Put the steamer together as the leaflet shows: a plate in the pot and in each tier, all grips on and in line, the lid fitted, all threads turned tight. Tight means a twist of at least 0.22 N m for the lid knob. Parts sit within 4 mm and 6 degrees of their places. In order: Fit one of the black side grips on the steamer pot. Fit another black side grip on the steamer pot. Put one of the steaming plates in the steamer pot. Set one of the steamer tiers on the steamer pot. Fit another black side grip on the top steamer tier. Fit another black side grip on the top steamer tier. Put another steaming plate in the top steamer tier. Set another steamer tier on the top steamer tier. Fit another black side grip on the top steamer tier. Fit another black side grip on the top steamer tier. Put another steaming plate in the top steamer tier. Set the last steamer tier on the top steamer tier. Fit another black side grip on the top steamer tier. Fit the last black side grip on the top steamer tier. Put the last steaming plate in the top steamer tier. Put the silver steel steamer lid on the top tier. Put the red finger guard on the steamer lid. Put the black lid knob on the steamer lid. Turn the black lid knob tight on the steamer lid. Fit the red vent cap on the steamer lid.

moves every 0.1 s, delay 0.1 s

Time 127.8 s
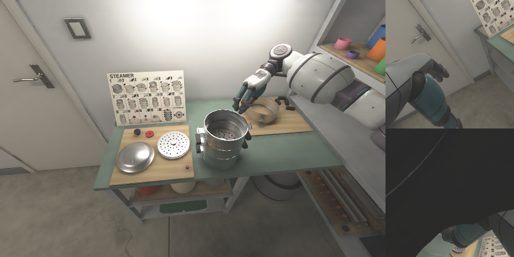C547 R553605378467591475426458448017t521539654i534576655m509577655e633570310 L321606306500600500514500401119t521514652i530370654m506370654e338561168 E492547

hold
hold
hold
Rt500495501i500508502m500496497
Rt500479503i498525504m499483482
Rt500461501i495539501m499478461
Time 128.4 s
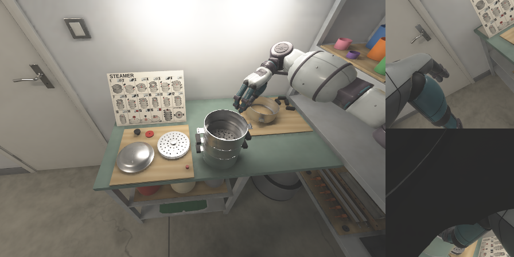C547 R553605378466591475426458448026t521532655i533587658m509569648e633570310 L321606306500600500514500401119t521514652i530370654m506370654e338561168 E492547

Rt500456497i491540496m499486452
Rt500468495i492528494m501497463
Ri493513496m501500480
Rm501500492
hold
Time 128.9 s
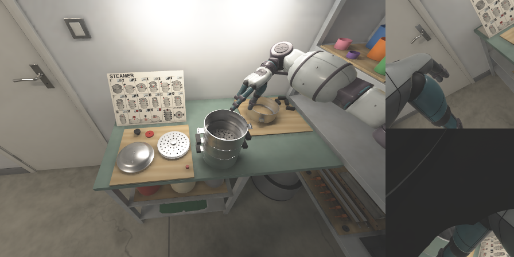C547 R553605378466591475426458448084t521487652i522629653m508554594e633570310 L321606306500600500514500401119t521514652i530370654m506370654e338561168 E492547

hold
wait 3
R510504507501507499500t501510502i500490502
R522509514502514498500t501513502i500487502
R535514521502521496500t500514501i500486501
R540516526502525496500t500512500i500489500
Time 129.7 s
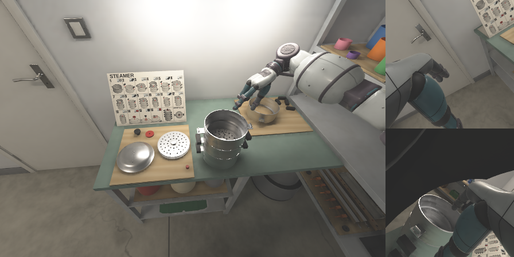C547 R560608383466592482417461461065t522499653i522616655m509555593e638570306 L321606306500600500514500401119t521514652i530370654m506370654e339561168 E492547

R543518528502528495500t500511500i500490500e523493476
R543518529502528494500t500511500i500490500e522492476
R543518529502528494500t500506500i500495500e520492477
R543520529502528494500t500504500i500495500e518496479
R543518529501529494500t500503500e516495481
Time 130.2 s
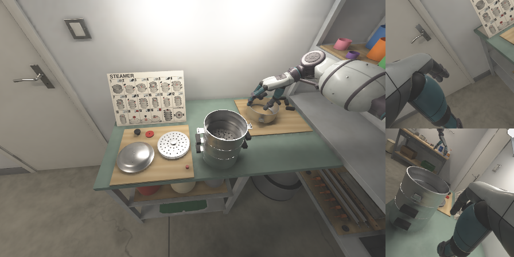C547 R582618399471596499404471504046t522512653i522603655m509555593e647568295 L321606307500600500514500401119t521513652i530370654m506370654e338561168 E492547

R543518529500529494500t500506500i500493500m500500498e513495484
R542517530500528495500t499500500i500499500m500500499e510495487
R542518530500528494500t500502500i500498500
R541519530499528494500t500499500i500502500m500500501
R542518531499529494500
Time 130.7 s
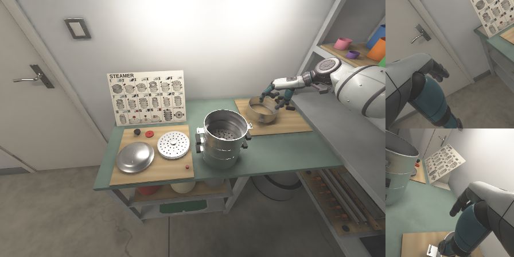C547 R604627414482598508416481550041t521516653i522599655m509555593e651566291 L321606306500600500514500401119t521514652i530370654m506370654e338561168 E492547

R543519531498529495500
R543519531498529495500e497497506
R542518531497528495500e494495510
R541517532497528495500e491495514
R541520532496528496500
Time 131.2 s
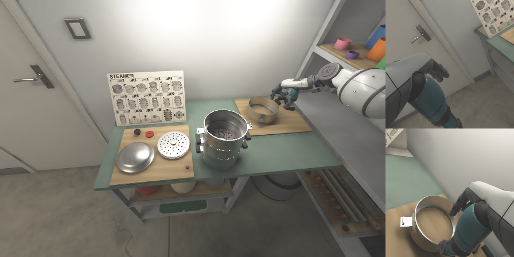C547 R627637430494600507449491585042t521515653i522600655m509555593e648565295 L321606307500600500514500401119t521514652i530370654m506370654e338561168 E492547

R541520532496528496500
R539524530496528497500
R535528527496527497500
R525528520497519497500
R514523512499510497500
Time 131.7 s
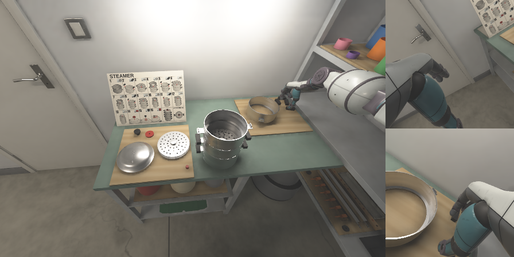C547 R645649443498600500491500600042t521515653i522600655m509555593e636568308 L321606306500600500514500401119t521514652i530370654m506370654e338561168 E492547

R506515505
hold
hold
hold
B501500500
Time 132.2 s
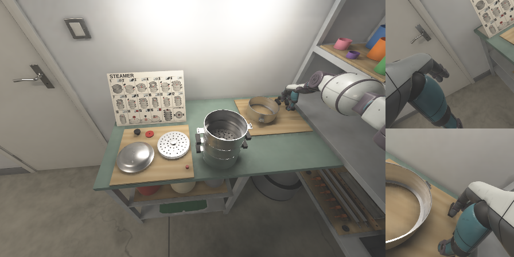C547 R647652444500600500494500600042t521515653i522600655m509555593e633570311 L321606306500600500514500401119t521514652i530370654m506370654e338561168 E492547

B507495502
B518487504
B530478507
R503507504 B537474508
B537474508
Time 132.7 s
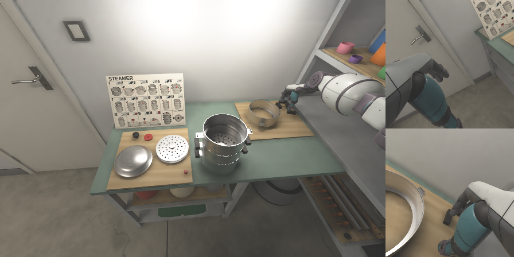C547 R647652445500600501494499600042t521515653i522600655m509555593e634570311 L321606307500600500514500401119t521514652i530370654m506370654e339561169 E492547

B529480506
B516489504
hold
hold
hold
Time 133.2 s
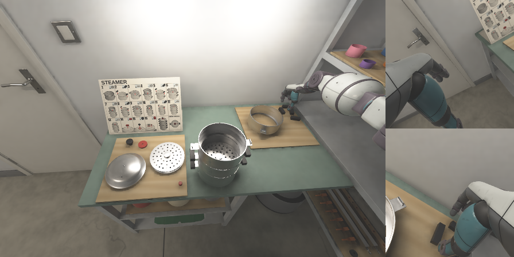C547 R647652444500600500494500600042t521515653i522600655m509555593e633570311 L321606307500600500514500401119t521514652i530370654m506370654e339561169 E492547

hold
hold
hold
hold
hold
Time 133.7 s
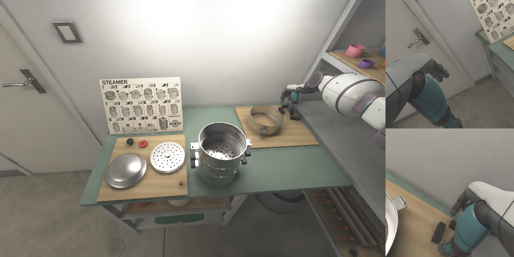C547 R647653444500600500494500600042t521515653i522600655m509555593e633570310 L321606306500600500514500401119t521514652i530370654m506370654e338561168 E492547

hold
hold
R499511501
R498519501500501500500
R497523500
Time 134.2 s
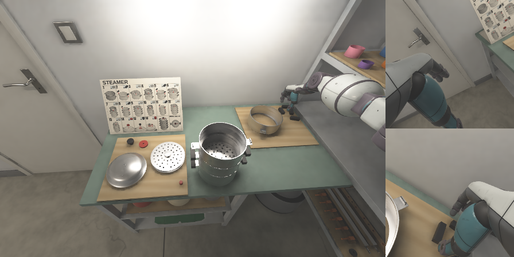C547 R646656444500600500494500600042t521515653i522600655m509555593e632572311 L321606306500600500514500401119t521514652i530370654m506370654e338561168 E492547

R498520500
R499519499
R500516500
R500511500
hold
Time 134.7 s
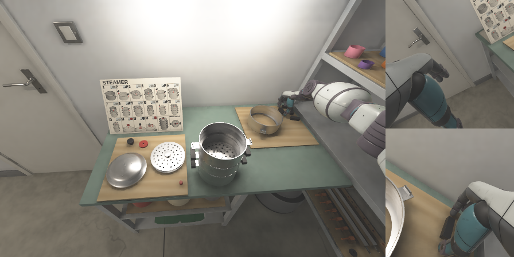C547 R646665444500600500494500600042t521515653i522600655m509555593e628577313 L321606306500600500514500401119t521514652i530370654m506370654e338561168 E492547

hold
Rt500502500i500498500
Rt500505500i500495500
Rt500505500
Rt500505500i500495500
Rt500504500i500495500
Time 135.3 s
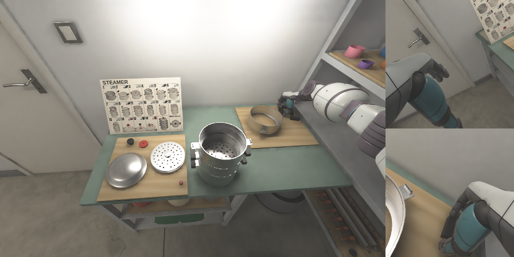C547 R646665444500600500494500600036t522519653i522596655m509555593e628577313 L321606306500600500514500401119t521514652i530370654m506370654e338561168 E492547

Rt500504500i500495500
Rt500504500i501495500
Rt500504500i501495500
hold
Rt501512498i501488498m500500497
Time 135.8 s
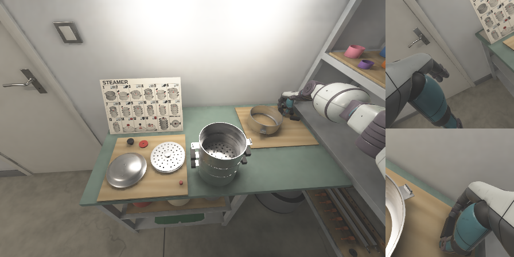C547 R646665444500600500494500600030t521522654i522591655m509555593e628577313 L321606306500600500514500401119t521514652i530370654m506370654e338561168 E492547

Rt502521496i503480495m500499496
Rt502524495i503477494m500499496
Rt502525495i503476494m500500496
Rm500500496
Rm500500496
Rm500500496
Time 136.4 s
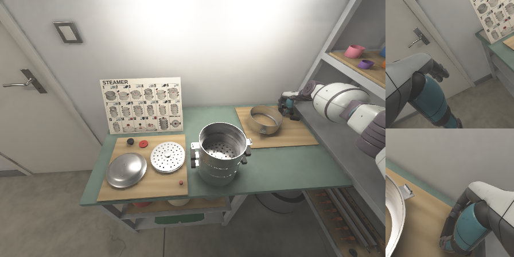C547 R646665444500600500494500600028t521523653i522589654m509554586e628577313 L321606306500600500514500401119t521514652i530370654m506370654e338561168 E492547

hold
R500498500m500500496
R500487500
R499472499
R492459494m500501498e527474485
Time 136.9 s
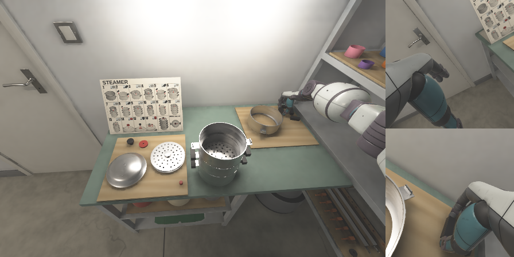C547 R646661444500600500494500600028t521523653i522589654m509554580e631574311 L321606306500600500514500401119t521514652i530370654m506370654e338561168 E492547

R482455487e533470478
R471459478e536471473
R462468472
R457477469499499501500
R455480468
